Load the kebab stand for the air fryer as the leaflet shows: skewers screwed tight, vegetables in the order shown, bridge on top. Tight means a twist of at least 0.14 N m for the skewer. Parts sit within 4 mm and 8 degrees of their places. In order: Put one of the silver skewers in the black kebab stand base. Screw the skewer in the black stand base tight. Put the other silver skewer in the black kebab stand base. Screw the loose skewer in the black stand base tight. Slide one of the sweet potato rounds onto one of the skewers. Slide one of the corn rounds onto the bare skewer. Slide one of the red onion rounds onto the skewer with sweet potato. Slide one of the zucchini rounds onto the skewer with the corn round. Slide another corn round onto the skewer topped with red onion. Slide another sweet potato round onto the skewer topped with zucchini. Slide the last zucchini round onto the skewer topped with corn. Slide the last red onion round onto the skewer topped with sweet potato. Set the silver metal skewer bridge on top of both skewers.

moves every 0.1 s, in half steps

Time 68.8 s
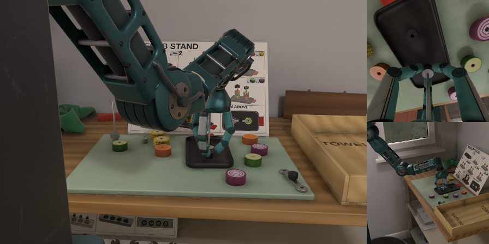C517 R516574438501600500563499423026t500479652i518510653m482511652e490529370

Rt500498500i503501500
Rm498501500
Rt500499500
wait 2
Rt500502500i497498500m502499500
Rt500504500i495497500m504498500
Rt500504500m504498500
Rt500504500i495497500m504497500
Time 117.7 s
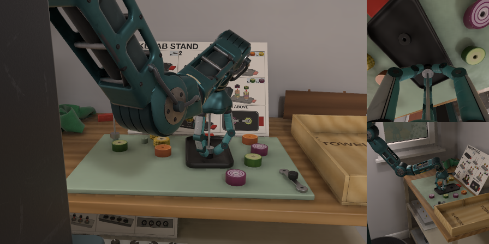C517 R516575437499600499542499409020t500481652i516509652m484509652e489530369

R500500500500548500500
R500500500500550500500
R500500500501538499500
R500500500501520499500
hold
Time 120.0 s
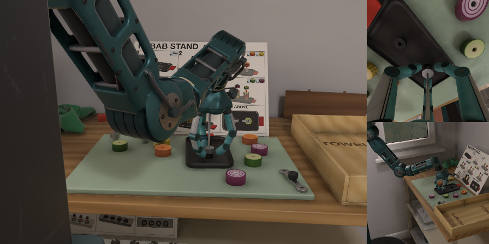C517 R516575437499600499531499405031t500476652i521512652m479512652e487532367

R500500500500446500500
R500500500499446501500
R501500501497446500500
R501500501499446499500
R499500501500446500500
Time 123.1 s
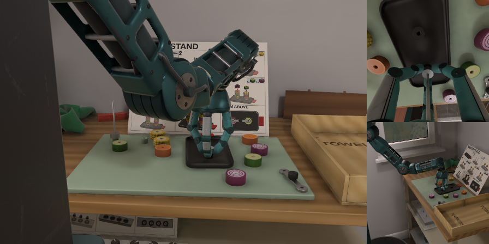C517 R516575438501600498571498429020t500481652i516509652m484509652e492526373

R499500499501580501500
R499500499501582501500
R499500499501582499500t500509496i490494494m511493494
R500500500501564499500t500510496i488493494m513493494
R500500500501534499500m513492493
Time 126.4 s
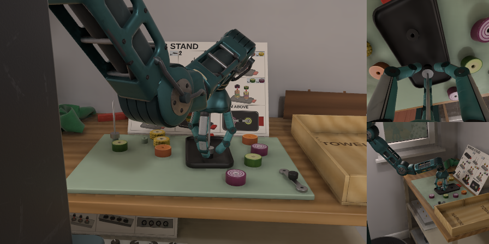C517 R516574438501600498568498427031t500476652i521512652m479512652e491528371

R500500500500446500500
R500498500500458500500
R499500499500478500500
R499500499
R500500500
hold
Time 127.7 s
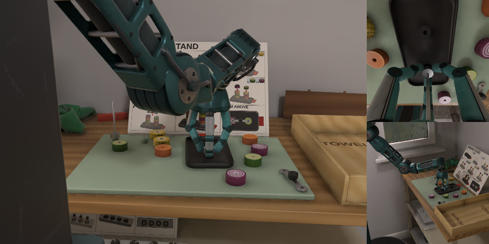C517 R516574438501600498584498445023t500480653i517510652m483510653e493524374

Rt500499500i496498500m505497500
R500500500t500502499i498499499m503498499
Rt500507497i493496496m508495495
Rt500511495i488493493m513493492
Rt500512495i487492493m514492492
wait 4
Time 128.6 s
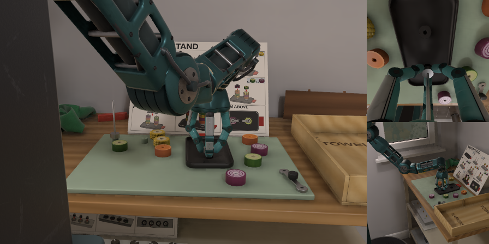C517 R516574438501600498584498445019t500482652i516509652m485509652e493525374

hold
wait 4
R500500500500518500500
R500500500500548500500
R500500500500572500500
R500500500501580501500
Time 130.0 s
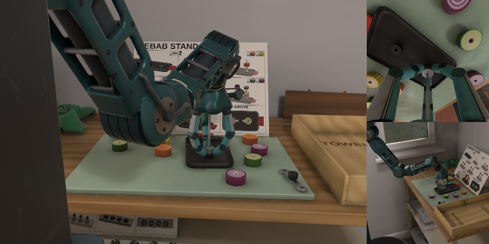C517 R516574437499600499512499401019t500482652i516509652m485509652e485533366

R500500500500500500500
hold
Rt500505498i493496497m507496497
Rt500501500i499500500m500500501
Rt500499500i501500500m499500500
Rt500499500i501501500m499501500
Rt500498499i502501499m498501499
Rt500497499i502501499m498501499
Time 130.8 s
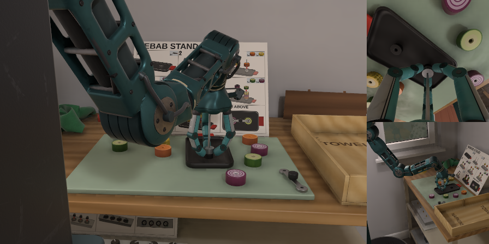C517 R516574437499600499512499401024t500479653i518510652m482510653e485533366

Rt500496500i503502500m497502500
Rm497502500
hold
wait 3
Rt500505500i496498500m504498500
hold
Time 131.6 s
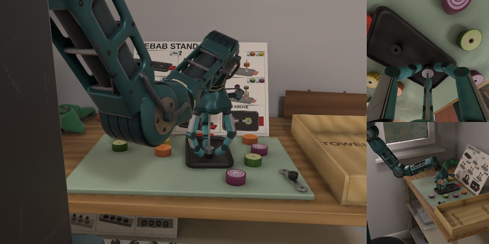C517 R516574437499600499512499401030t500477653i520512652m480512652e485533366

Rt500505500i496498500m504497500
Rt500505500i496498500m504497500
Rt500501500i500500501m504497500
Rt500503498i497498498m503498498
R500500500t500509495i489494494m510494494
Rt500512494i486492492m513492492
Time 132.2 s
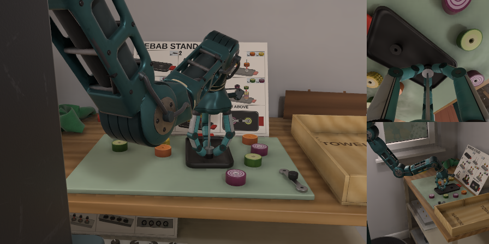C517 R516575437499600499512499401020t500481652i516509652m484509652e485533366

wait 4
R500496500
hold
hold
R500496500500504500500
R500496500500510500500
R500496500500512500500
R500496500501512499500
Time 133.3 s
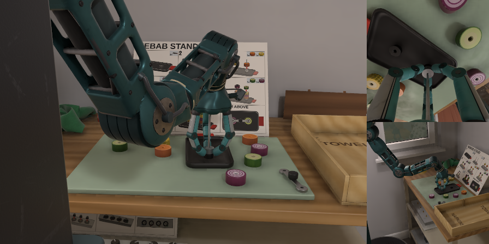C517 R516575437499600499507499400020t500482652i516509652m485509652e484534366

R500496500501510499500
R500496500500510500500
R500496500500512500500
R500496500500512500500
R500496500500512500500
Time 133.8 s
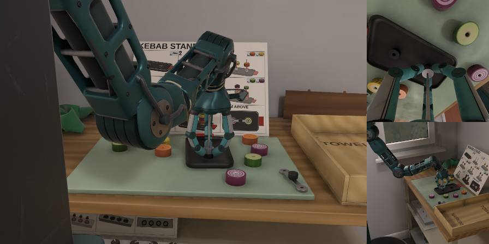C517 R516575437499600499497499400020t500482652i516509652m485509652e483534365

R500496500500510500500
R500496500500510500500
R500496500500512500500
R500496500500512500500
R500496500501512499500
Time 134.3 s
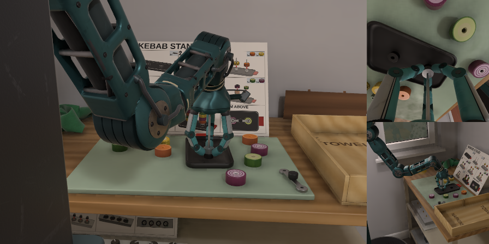C517 R516575437499600499487499401020t500482652i516509652m484509652e483535365

R500496500501512499500
R500496500500510500500
R500496500500506500500
hold
hold
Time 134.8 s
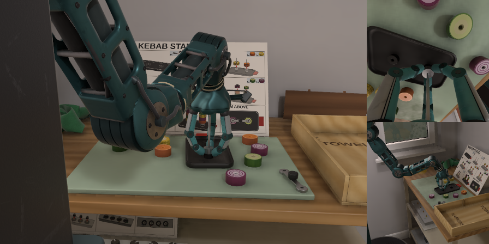C517 R516575437499600500480499402020t500482652i516509652m484509652e482535365

Rt500508497i491494495m510494495
Rt500503499i497498499m503498499
Rt500499500i501500500m499500500
Rt500499500i501501500m499501500
Rt500498499i501501499m499501499
Rt500498499i502501499m499501499
Rt500498500
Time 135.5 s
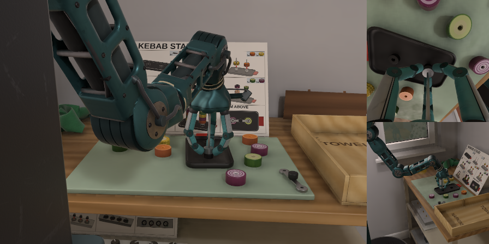C517 R516574437499600500480500402026t500479652i518511651m482510652e482535365

Ri501500500
R500502500500496500500m499501501
R500500500500472500500i501500501
R500500500500446500500t500499501
R500500500500430500500t500499500m499500500
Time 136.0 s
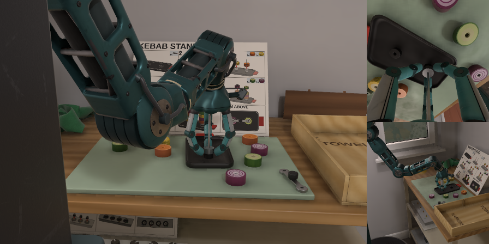C517 R516574438500600500505500400029t500477653i520511652m481511653e484534365

R501500499499426501500
R500500500500426503500
R500500500501428501500
R500500500501428501500
R500498500500428500500
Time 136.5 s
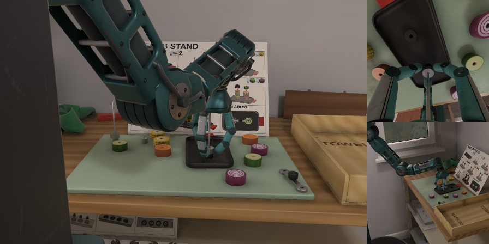C517 R516574437499600499565500424029t500477652i520511652m480511653e490529370

R500500500500428500500
R500500500500428500500
R501500501500428503500
R500500500500432503500
R500500500500456500500
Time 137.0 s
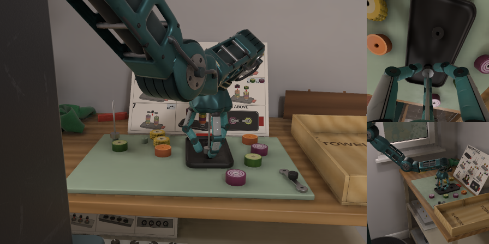C517 R516574438499600499597501476029t500477652i520511652m480511653e496520378

hold
R500500500500498500500
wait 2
R500500500
hold
Rt500504500i496498500m504497500
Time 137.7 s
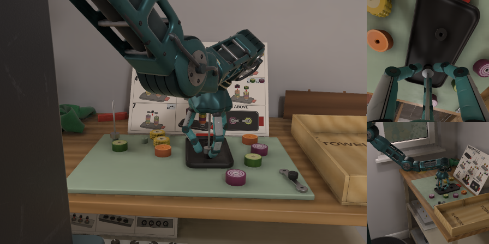C517 R516574438499600500598501478029t500477652i520511652m480511653e496519379

hold
Rt500504500i496498500m505497500
Rt500504500i499500500m502499500
Rt500501500i498499499m502499499
Rt500506497i490494495m510494495
Rt500512494i482490490m518490490
Rt500516491i478487486m522487486
Ri479488487
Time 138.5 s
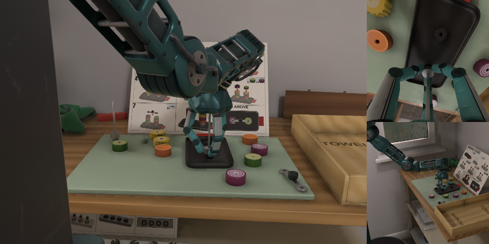C517 R516574438499600499598501478019t500482651i516509652m485509652e496519379

hold
hold
R500498500500508500500
R500498500500518500500
R500498500500522500500
R500496500500522500500
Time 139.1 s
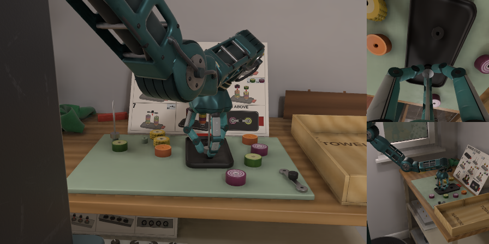C517 R516575438499600499595500469019t500482651i516509652m485509652e496521378

R499498501500522500500
R499498501500522500500
R499496501500522500500
R499496501500522500500
R499496501500522500500
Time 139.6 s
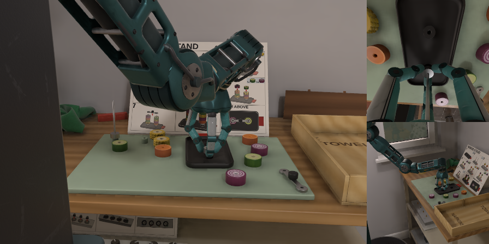C517 R516574438499600499587500451019t500482651i516509652m485509652e494523375

R499496501501522499500
R500496500501522499500
R500496500500520500500
R500496500500520500500
R500496500500522500500
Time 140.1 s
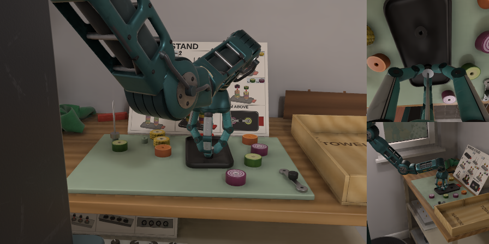C517 R516574438499600499576500436019t500482651i516509652m485509652e493526373

R500496500500522500500
R500496500500522500500
R500496500501522499500
R500496500501522499500
R500496500500522500500
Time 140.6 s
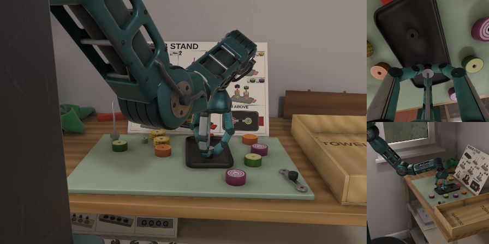C517 R516574438499600499562500422019t500482651i516509652m485509652e490529370

R500496500500522500500
R500496500500522500500
R500496500500522500500
R500498500500520500500
R500498500500520500500
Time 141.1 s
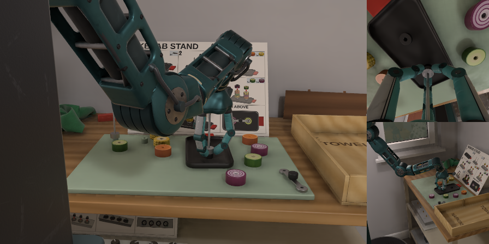C517 R516575438499600499546500411019t500482651i516509652m485509652e489531368

R500496500500522500500
R500496500500522500500
R500496500500522497500
R500496500500522497500
R500496500500522500500
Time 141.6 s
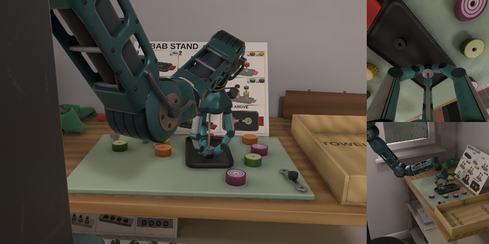C517 R516574437500600499528499404019t500482651i516509652m485509652e486532367

R500496500500522500500
R500498500500522500500
R500498500500522500500
R500496500500522500500
R500496500500520500500
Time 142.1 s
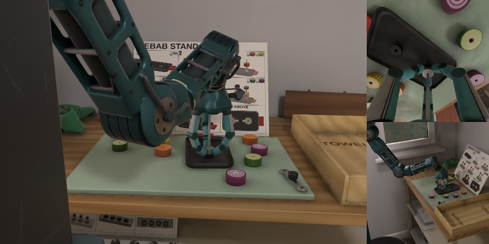C517 R516575437499600499509499400019t500482651i516509652m485509652e485534366

R500496500500520500500
R500496500501522499500
R500496500501522499500
R500498500500522500500
R500498500499522499500
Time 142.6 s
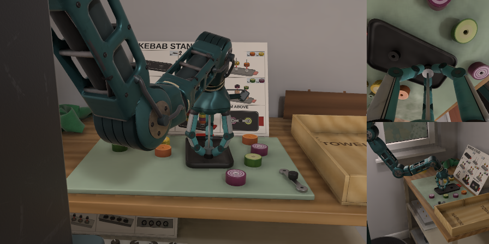C517 R516575437499600500490500401019t500482651i516509652m485509652e483535365

R500496500499520499500
R500496500500512500500
hold
hold
hold
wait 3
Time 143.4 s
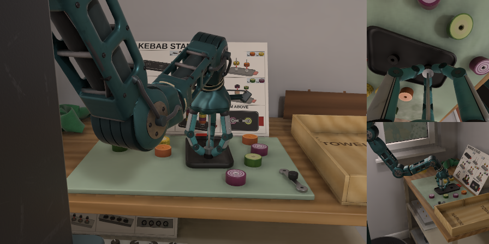C517 R516575437499600499481499402019t500482651i516509652m485509652e482535365

hold
Rt500508497i489494495m511494494
Rt500500499i499500500m501500500
Rt500499500i501500500m499500500
R499496499t500499500i501501500m499501500
Rt500498500i501501499m499501499
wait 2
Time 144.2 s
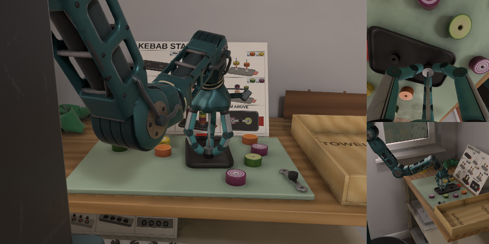C517 R516574437499600500481499402025t500479652i518511652m482510652e482535365

hold
R500502500500486500500i501500500m499501500
R500502500500458500500t500499500m498501500
R500500500500436500500i501501501
R500498500500428500500t500499501
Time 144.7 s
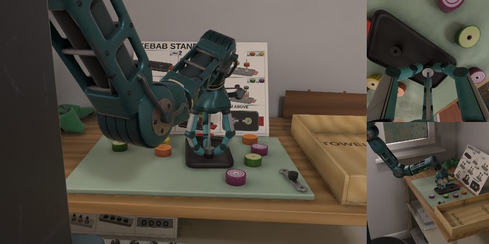C517 R516574437500600499512499401028t500478652i519511652m480511652e484534366

R500498500501428501500t500499501
R501500499501428501500
R501500499501428501500
R501500501500428500500
R501498501500428500500
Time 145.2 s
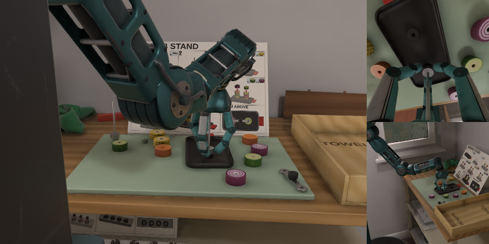C517 R516574438500600500569500428029t500477653i520511653m480511652e491529370

R501500501499428501500
R500500500500428503500
R500498500501426501500
R500498500500442500500
R499498501500470500500
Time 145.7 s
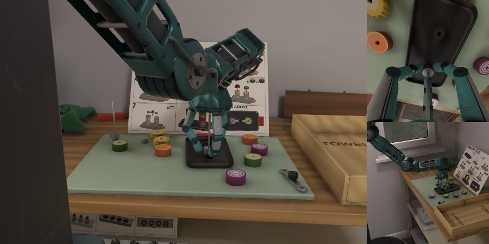C517 R516574438500600499597500478029t500477653i520511653m480511652e496520378

hold
hold
hold
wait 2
R501504499
hold
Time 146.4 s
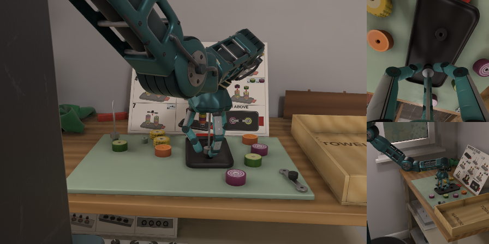C517 R516574438499600500598500478029t500477653i520511653m480511652e496519379

hold
hold
Rt500505500i495497500m503498501
hold
Rt500505500i495497500m504498500
R500500500t500500499i499500500m505497500
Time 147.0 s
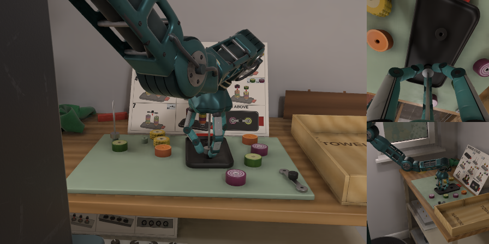C517 R516574438499600500598500478022t500480653i517510654m483510653e496519379

Ri500500499m505497500
Rt500507497i491495495m507496496
Rt500513495i483490491m513493492
Rt500515494i482489490m514492490
hold
Rt500513495i483490491m514492492
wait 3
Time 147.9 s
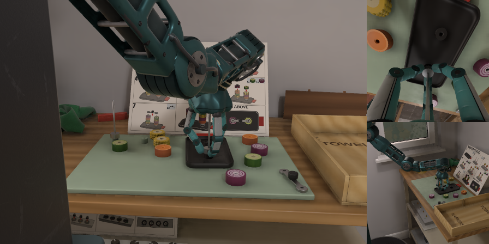C517 R516574438499600500598501478019t500482652i516509653m485509652e496519379

R500500500500508500500
R499500501499516499500
R500500503499522499500
R500500503500522500500
R501500501500522500500t500513494i482489490m516491491
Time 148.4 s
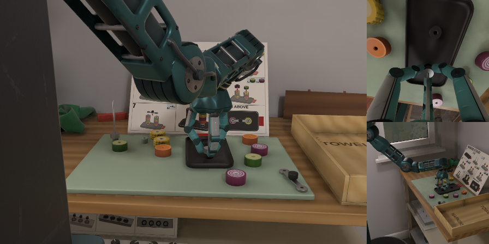C517 R516574438499600499593500464019t500482652i516509653m485509652e496521377

R501500501500522500500i484490491m515491492
R501500501500522500500t500514493i482488489m517490490
R501500501500522500500t500513494i484490491m515491492
R501500501500522500500t500514493i482488490m517490490
R501500501500522500500t500516492i480487488m519489488
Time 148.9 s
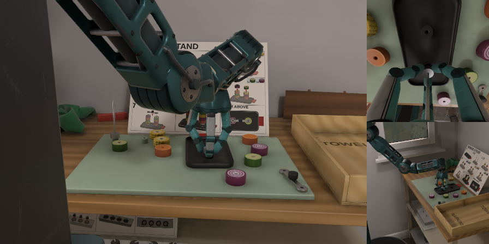C517 R516574438499600499584501446019t500482652i516509652m485509652e494524375

R501500501499522499500t500518491i478486486m521488487
R500500500499522499500t500516492i480487488m519489488
R500500500501522499500t500517491i478486486m521488487
R501500499501522499500i478486486
R503500500500522500500t500512494i484489491m515492491
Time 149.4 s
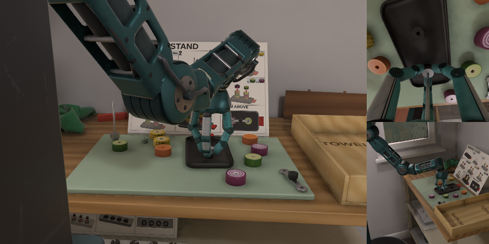C517 R516574437499600500572500431019t500482652i516509652m485509652e492527372

R501500501499522499500i484490492m514492492
R500500500500522500500t500514493i482488490m517490490
R500500500500520500500t500516492i480487488m519489488
R500500500500520500500t500518491i478486486m521488487
R500500500499522499500t500513494i484489491m515492491
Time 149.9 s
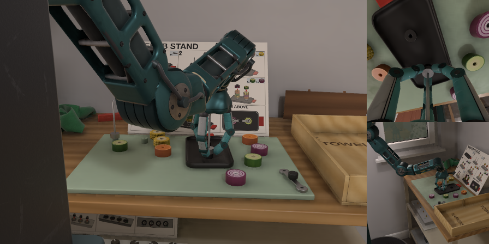C517 R516574437499600500558500419019t500482652i516509653m485509652e490529370

R500500500500522500500i483489491m516491491
R500500500500522500500i484489491m515492491
R500500500500522500500i484489491m515492492
R500500500500522500500i484489491
R501500501500522500500i484489491
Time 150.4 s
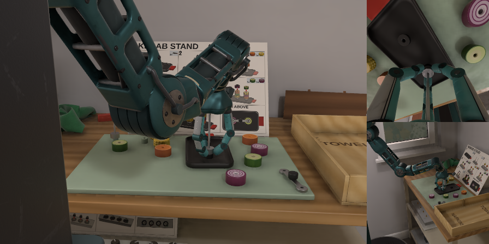C517 R516574437499600500541500409019t500482652i516509653m485509652e488531368

R501500501500522500500i484489491
R501500501499522499500i484489491
R501500501499522499500t500514494i482488490m517490490
R501500501500520500500t500513494i484489491m515491491
R501500501500520500500i483488490m516491490
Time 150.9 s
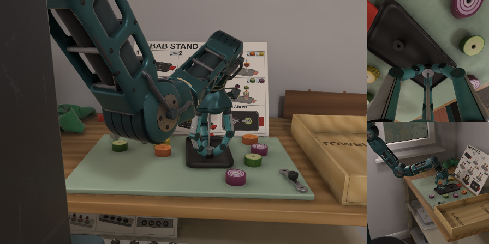C517 R516574437499600499523500403019t500482652i516509653m485509652e486533367

R500500500500522500500t500515493i481487489m518490489
R500500500500522500500t500517492i479486487m520488487
R500500500500522500500t500515493i481487489m518490489
R500500500500522500500t500512495i484489491m515492492
R501500501500522500500i484489491
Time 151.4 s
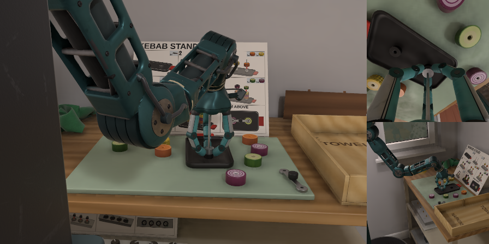C517 R516574437499600500503500400019t500482652i516509653m485509652e484534365

R501500501500522500500i484489491
R500500500500522500500i484489491
R500500500499520499500t500514493i482487489m517490489
R500500500499520499500t500513494i484489491m515491491
R500498500500520500500i484489491
